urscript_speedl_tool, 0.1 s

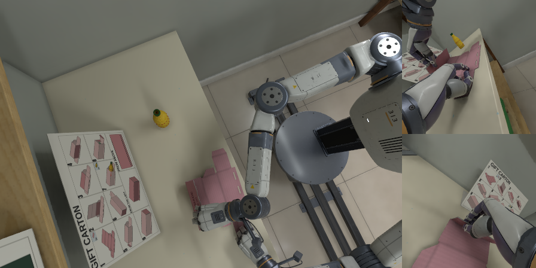R 6 902 -152, -32 94 -10, -90 -33 -28, 0, tips 15 37 124, 20 51 125, 4 52 124, -13 51 122, -28 51 109. L 166 1005 -195, -21 93 31, 54 37 -76, 0, tips 33 -78 94, 29 -113 120, 5 -40 64, -10 -37 59, -22 -37 55. Camera 989, 0 99 16, 100 0 0

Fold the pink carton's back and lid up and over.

speedl(in_tool([-0.003, -0.086, -0.090, -0.71, -0.04, 0.01]), a=5) # right
rq_move(254) # right
set_thumb([0.000, 0.000, 0.000]) # right
set_index([0.000, 0.000, 0.000]) # right
set_middle([0.000, 0.000, 0.000]) # right
set_ring([0.000, 0.000, 0.000]) # right
set_little([0.000, 0.000, 0.000]) # right
speedl(in_tool([0.000, 0.000, 0.000, 0.00, 0.00, 0.00]), a=5) # left
rq_move(255) # left
set_thumb([0.000, 0.000, 0.000]) # left
set_index([0.000, 0.000, 0.000]) # left
set_middle([0.000, 0.000, 0.000]) # left
set_ring([0.000, 0.000, 0.000]) # left
set_little([0.000, 0.000, 0.000]) # left
